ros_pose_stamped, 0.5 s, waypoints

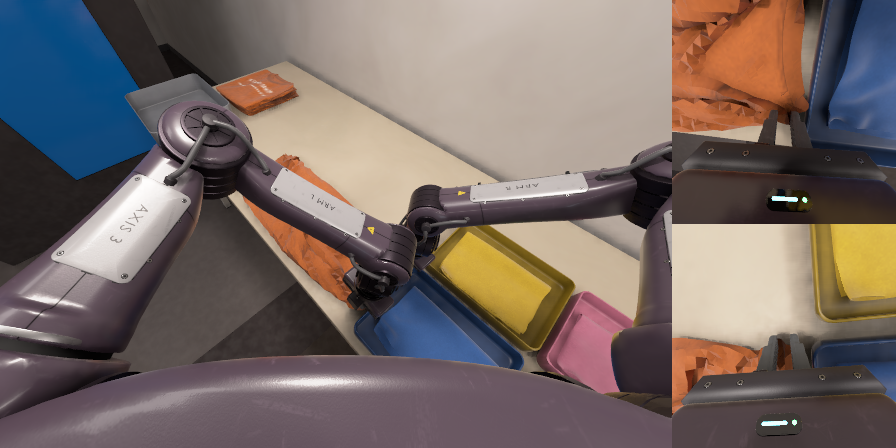R 447 -202 37, 30 -15 -94, -76 -64 -14, 18. L 317 -63 40, 8 7 -99, -76 -64 -11, 18. Base. Head 0 55. Camera 128 -2 652, 57 0 -82, 0 -100 0
right_pose: {position: {x: 0.4469, y: -0.2016, z: 0.0368}, orientation: {x: 0.888, y: -0.427, z: 0.171, w: 0.005}}
right_gripper: {position: 0.0176}
left_pose: {position: {x: 0.3169, y: -0.0628, z: 0.0404}, orientation: {x: -0.904, y: 0.423, z: -0.022, w: 0.050}}
left_gripper: {position: 0.0181}
base: {forward: 0.0000, left: 0.0000, turn_left: 0.000}
head: {pan: 0.000, tilt: 0.961}

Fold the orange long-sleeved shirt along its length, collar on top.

right_pose: {position: {x: 0.4461, y: -0.2049, z: 0.0937}, orientation: {x: 0.893, y: -0.422, z: 0.150, w: 0.033}}
left_pose: {position: {x: 0.3230, y: -0.0521, z: 0.0973}, orientation: {x: -0.911, y: 0.412, z: -0.007, w: 0.015}}
base: {forward: -0.0002, left: -0.0001, turn_left: 0.000}
